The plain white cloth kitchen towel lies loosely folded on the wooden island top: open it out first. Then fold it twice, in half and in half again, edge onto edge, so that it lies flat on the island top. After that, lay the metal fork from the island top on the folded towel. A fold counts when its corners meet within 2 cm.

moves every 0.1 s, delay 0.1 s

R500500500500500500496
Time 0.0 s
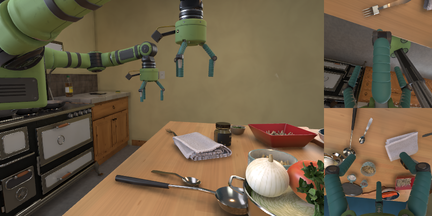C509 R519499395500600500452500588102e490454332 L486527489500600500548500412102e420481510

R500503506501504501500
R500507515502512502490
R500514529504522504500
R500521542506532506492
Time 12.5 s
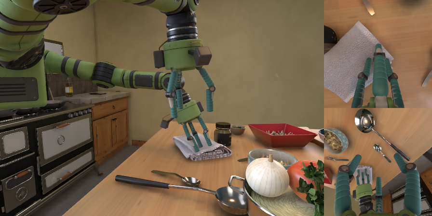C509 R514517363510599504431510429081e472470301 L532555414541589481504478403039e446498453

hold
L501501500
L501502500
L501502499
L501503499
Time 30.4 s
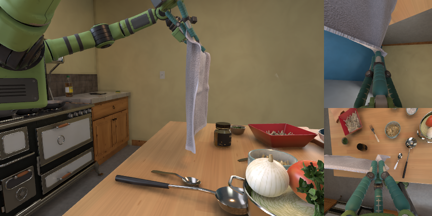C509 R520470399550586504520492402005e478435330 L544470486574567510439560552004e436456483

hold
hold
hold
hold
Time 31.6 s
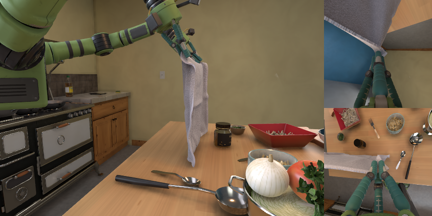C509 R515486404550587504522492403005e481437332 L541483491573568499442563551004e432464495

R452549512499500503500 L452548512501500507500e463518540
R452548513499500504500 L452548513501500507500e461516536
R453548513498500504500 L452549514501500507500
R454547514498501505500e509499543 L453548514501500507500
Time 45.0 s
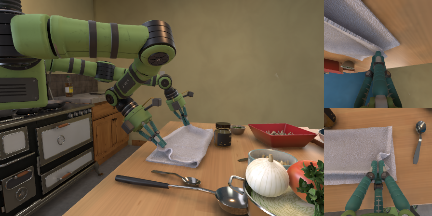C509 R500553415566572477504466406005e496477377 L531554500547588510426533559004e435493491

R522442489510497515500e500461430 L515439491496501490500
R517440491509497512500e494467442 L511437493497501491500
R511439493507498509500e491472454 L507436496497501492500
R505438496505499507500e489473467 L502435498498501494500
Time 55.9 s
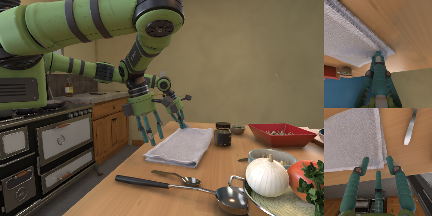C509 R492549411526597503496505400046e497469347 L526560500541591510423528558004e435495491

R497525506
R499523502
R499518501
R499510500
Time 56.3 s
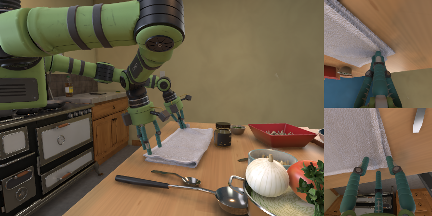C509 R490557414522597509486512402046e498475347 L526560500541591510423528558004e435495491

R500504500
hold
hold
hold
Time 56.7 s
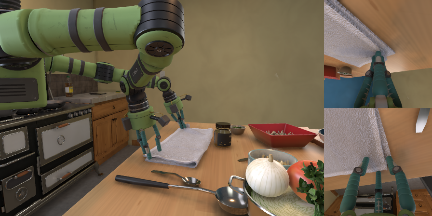C509 R490560414522597509487512402046e498477348 L526560500541591510423528558004e435495491

R500500500
hold
R499500500498500499505
R499500501495500498500
R498500502494500497506
R498500502494500497500
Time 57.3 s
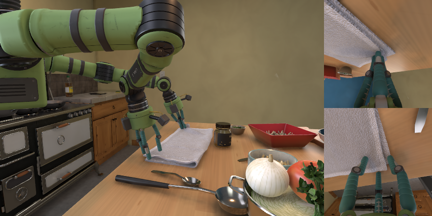C509 R490560414524597506487509401053e498477349 L526560500541591510423528558004e435495491

R499501502496500498497
R500502501
R501503500499500500489
R501502500
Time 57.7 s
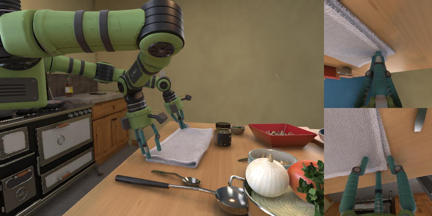C509 R490560414526597501487505401047e499476354 L526560500541591510423528558004e435495491

R502501500500500500490
R502500501
R503500501500500500490
R503500501500500500490
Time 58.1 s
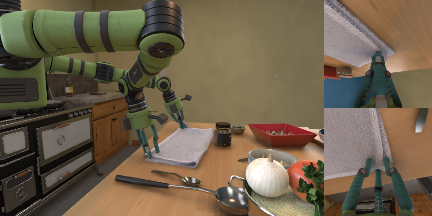C509 R490561415526597501487505401029e499477354 L526560500541591510423528558004e435495491

R504500501500500500490
R504499501
R504500501500500500493
R504500501500500500493e500496501
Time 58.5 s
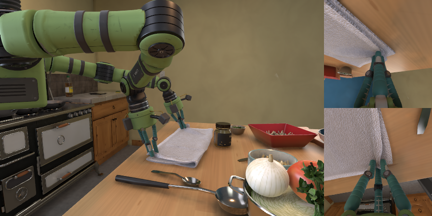C509 R492561415526597501487505401011e499477354 L526560500541591510423528558004e435495491

R504501501
R504500501
R503500500
R503499500
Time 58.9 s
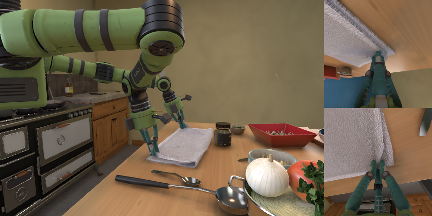C509 R493561415526597501487505401008e499476355 L526560500541591510423528558004e435495491

R503497499
R505492498
R506488497
R507486497
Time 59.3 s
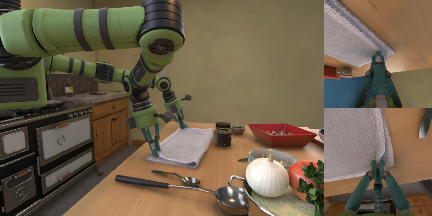C509 R494559415526597501487505401008e499475354 L526560500541591510423528558004e435495491

R505489497
hold
hold
hold
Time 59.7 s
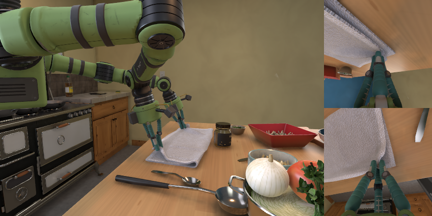C509 R496556414526597501487505401008e498473351 L526560500541591510423528558004e435495491

R506494498500500501500 L502496499
R512487496500499502500 L504492498
R520477493501499504500 L507486496
R525471490501498505500 L509482494
R530467489502498505500 L510480493
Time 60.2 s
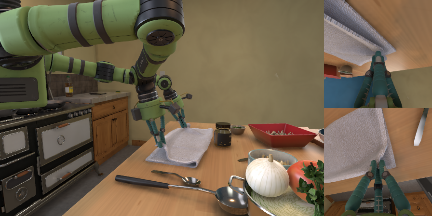C509 R499552413524597501488505401008e498471348 L527557500540591510423528558004e436494490

R532467488501498506500 L511480492
R534470488500499506500 L512480493500500499500
R536473488499498507500 L513480492501500498500
R538476487498498507500e497492495 L514482492501500498500
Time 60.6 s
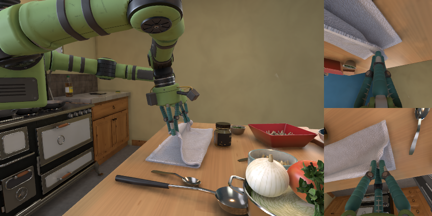C509 R510540409517599503489505401008e496467339 L531550497541591510423528558004e439490485

R539478487498498507500e499494501 L514482491501500498500
R533482488498498506500e500496503 L512484492
R525486491499498505500e501497505 L509488493500500499500
R515492495 L505493496500500499500
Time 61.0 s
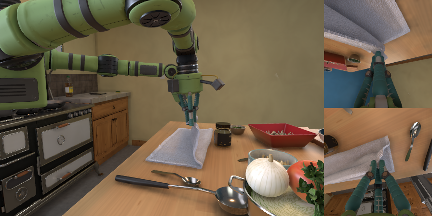C509 R523532404508600502491502400008e495465338 L536544494543590511424529558004e442487478

hold
hold
hold
hold
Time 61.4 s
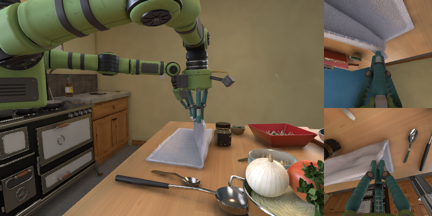C509 R527530403505600502492502400008e495465339 L537542493544589511424530558004e443486475

hold
hold
L500501500
hold
hold
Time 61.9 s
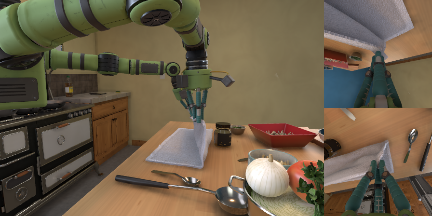C509 R527530403506600501492502400008e495465339 L537542493544589511424530558004e443486475

L500500499
hold
hold
hold
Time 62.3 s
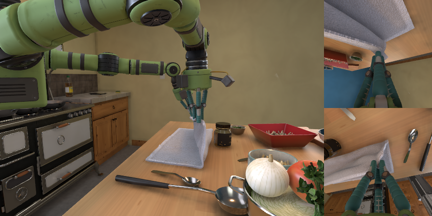C509 R527530403506600501492502400008e495465339 L537542493544589511424530558004e444486475

hold
R493504501500500499500 L498502501
R485509503501500498500 L496505502500500501500
R474516506502500496500 L492509504500500502500
R466521508503500495500 L490512505499500503500
R462526509504499495500 L488515506499500503500
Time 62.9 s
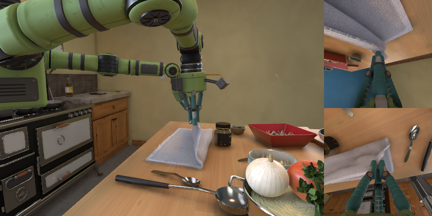C509 R523533404508600502492503400008e495465338 L536544493543590511424529558004e443487478

R463529509504499494500 L486517506
R465532508504500494500 L485519506e488507527
R467534507504500494500 L485520506
R471533507503500495500 L486520506
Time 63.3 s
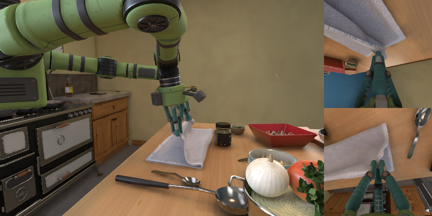C509 R510543407515599507493508401008e495468336 L532549496541591510423528558004e439490485

R476531506503500496500 L487519505
R482526504502500497500e503510511 L490517503
R487522503 L493515502
R491517502 L496512501
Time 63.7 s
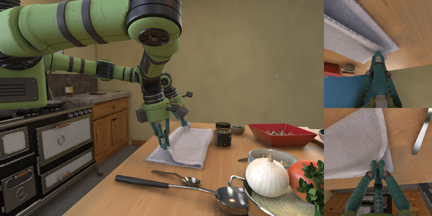C509 R501554409521597510493512401008e496473339 L527556497541591510423528558004e435493491

R494512502 L497509502
R497507501
hold
R500501500
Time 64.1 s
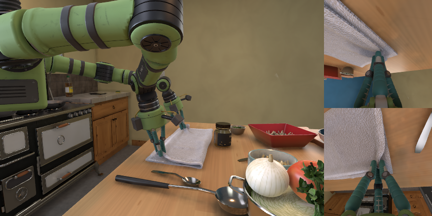C509 R498559410522597510494512401008e497475341 L526560498541591510423528558004e434495492

hold
hold
R499500501
R498500501 L499500501
R496501503 L499500502
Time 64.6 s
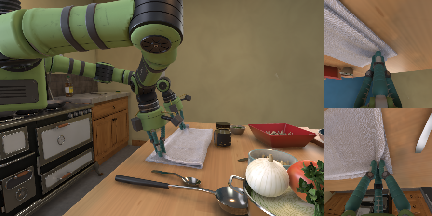C509 R498559410521597510494512401008e497476341 L526560498541591510423528558004e434495492

R495501503 L498500503
R494501504
L499501502
R497500502
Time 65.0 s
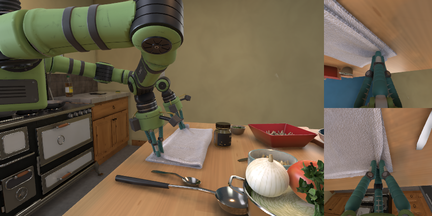C509 R496559411521597510494512401008e497476342 L525560499541591510423528558004e433495493

hold
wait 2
R499500500
R498500500500500500497
R497500500
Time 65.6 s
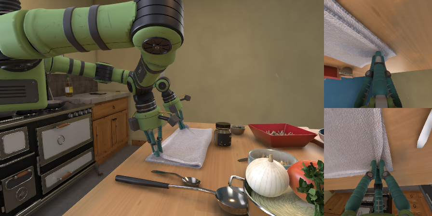C509 R496559411522597510494512401008e497476343 L525560499541591510423528558004e433495493

R495501500500500500509
R494501499
R494501498500500500522
R495500497
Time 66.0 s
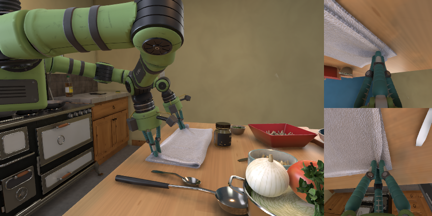C509 R494560411522597510494512401007e497476343 L525560499541591510423528558004e433495493

R495500496500500500535
R495499497
R496497497500500500509
R499488498
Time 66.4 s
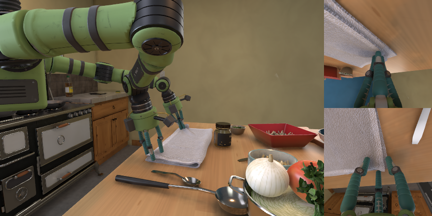C509 R492560410522597511494512401042e497477342 L525560499541591510423528558004e433495493

R502478498499499500500
R509472496498494500500 L500500500
R516471495497488501500e495480486
R525477493495479502500
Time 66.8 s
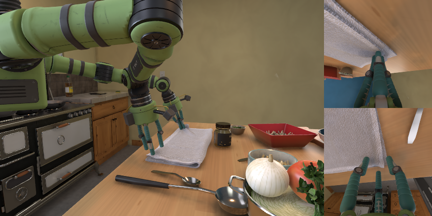C509 R493553409521597510496511401046e496473340 L525560499541591510423528558004e433495493

R530484491493471503500
R534490490492466503500
R535491490492464503497
R536491490492464503500
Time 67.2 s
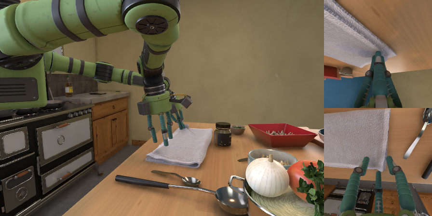C509 R502547406516598509526504403046e495469335 L525560499541591510423528558004e433494493

R534491490492465503500
R529492491493470503500
R522494493495476502500
R513497496497485501500
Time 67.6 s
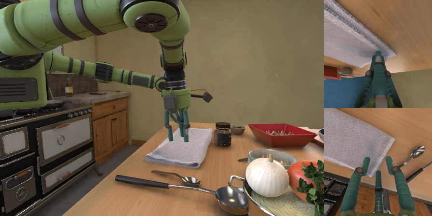C509 R514544403509600504562498422042e494468334 L525560499541591510423528558004e433494493

hold
hold
hold
hold
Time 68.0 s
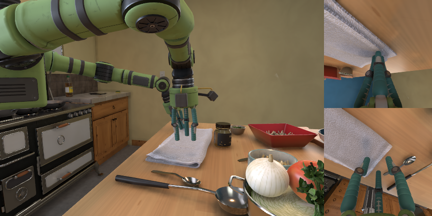C509 R518543402507600503572497431042e495468335 L525560499541591510423528558004e433494493

hold
L501502500
hold
L501503500
L500502501500500500510
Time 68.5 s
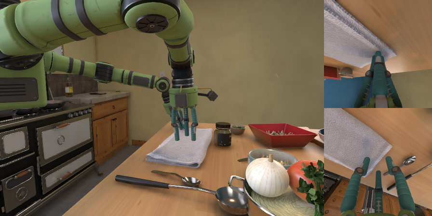C509 R518543402507600503572497431042e495468335 L525560499541591510423528558004e434495492

L500502501500500500508
R501500501 L499501502500500500516
L498502502
L498502503500500500521
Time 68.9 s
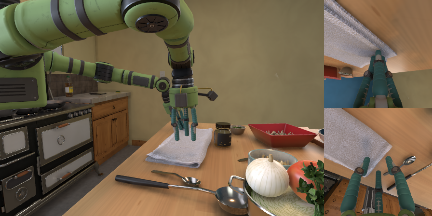C509 R518543402507600503572497431043e495468335 L525560499541591510423528558014e434495492

L497503502
L496504502500500501510
R500500500 L497503503
hold
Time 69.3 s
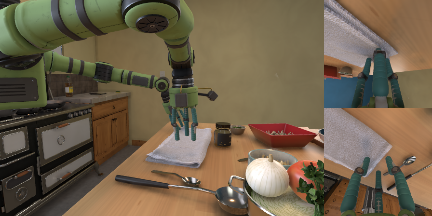C509 R518543402507600503572497431042e495468335 L525560499541591510423528558040e433495494

hold
L499502502
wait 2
L499498501
L497494502
L494485502
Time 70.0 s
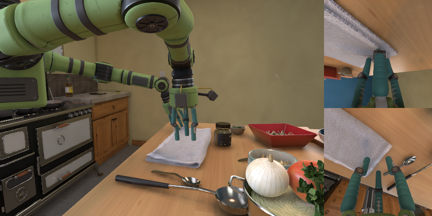C509 R518543402507600503572497431042e495468335 L524560500541591510423528558040e433495494

L491478502501501500500
L489473499502505501500
L489472496504511502500
L491476493507519504500
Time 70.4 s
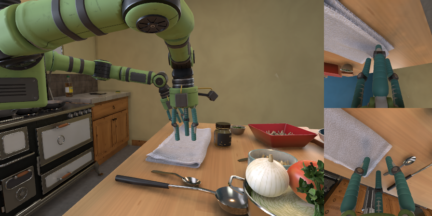C509 R518543402507600503572497431042e495468335 L522554500541591510424527559042e430491499

L493481491509526506500
L495485490511530508500
L496486489511531508500
L497488490510527507500
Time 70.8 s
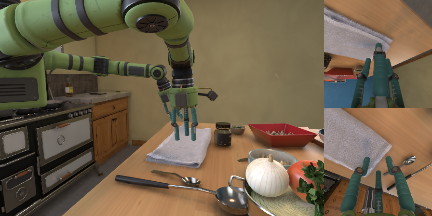C509 R518543402507600503572497431043e495468335 L519546497538592509442516580043e428487501

L497491492508521505500
L498494496505512503500
hold
hold
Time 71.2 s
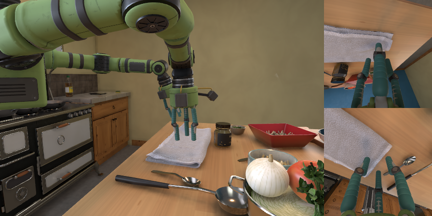C509 R518543402507600503572497431042e495468335 L518542494534594509466504594043e430484500

hold
L504501500496494498497
L508502500493486496493e500502498
L513503501488476493500e502502497
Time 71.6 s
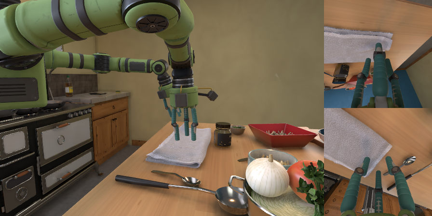C509 R518543402507600503572497431043e495468335 L518542495534594508466504594040e430484500

L517504502485469490495
L520504503482465489500
L520504503481463488495
L520504503481463488500
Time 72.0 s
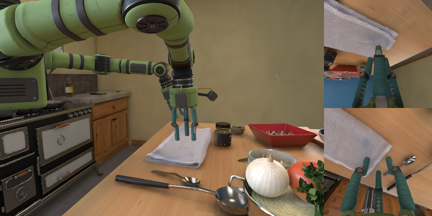C509 R518543402507600503572497431043e495468335 L523544495541591505438523575030e431486499

L520505503482463488496
L520505503482463489500
L520505502481463489495
L518506503481463488500
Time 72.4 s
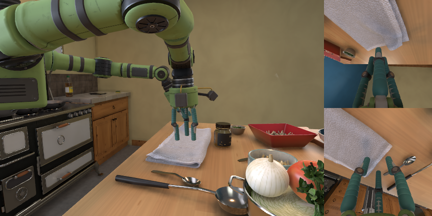C509 R518543402507600503572497431042e495468335 L531545496551586506418546533021e432490496

L516509503483465489500
L515517503488475492500
L515525504494487495500
L512531504
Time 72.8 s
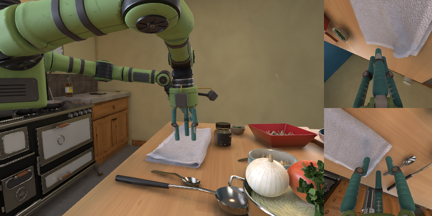C509 R518543402507600503572497431042e495468335 L537548497558581511420559488016e434494492

L507530505500499500500
L496521506500499503500
L487512507500500505500
L481504509499500505500
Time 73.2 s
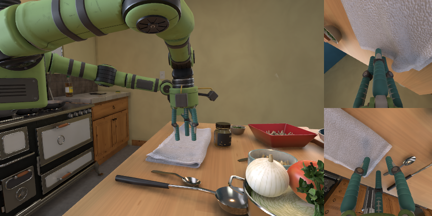C509 R518543402507600503572497431043e495468335 L539558499558581512421559484016e438499483

L479501509499500504500e485497527
L479501509499500503500e483496528
L479500508
L479501507
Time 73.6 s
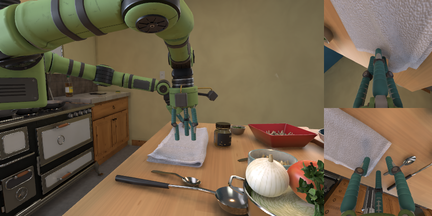C509 R518543402507600503572497431043e495468335 L533559502554583511418555483016e433498491

L479500507
L480500508
L480499507500500501508
L480491502498497502500
